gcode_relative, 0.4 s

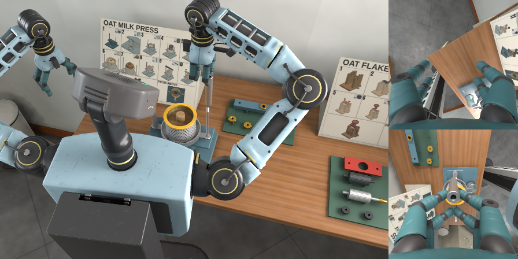R 380 -146 364, 0 0 -100, -99 13 0, 14, tips 19 -15 130, 19 15 130, -19 7 128, -19 -5 127. L 402 329 270, 0 0 -100, 79 -61 0, 84, tips 18 50 131, 19 -50 131, -19 -50 131, -19 50 131. Base. Camera -347 -228 1083, 59 9 -80, 13 -99 -2

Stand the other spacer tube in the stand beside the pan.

T1 G91 G1 X-7.9 Y1.0 Z-4.1 A0.0 B0.0 C0.0 S0.0
T2 G91 G1 X0.0 Y0.0 Z0.0 A0.0 B0.0 C0.0 S83.4
